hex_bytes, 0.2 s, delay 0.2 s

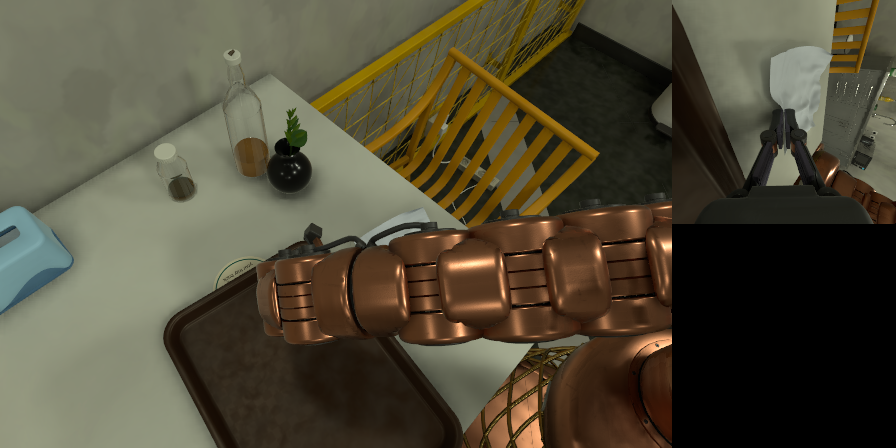R 110 695 328, 62 64 44, 52 -76 37, 1. Camera 718, 3 86 52, 100 -4 0

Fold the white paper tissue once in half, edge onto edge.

7F281A7E683C8037FFFFF
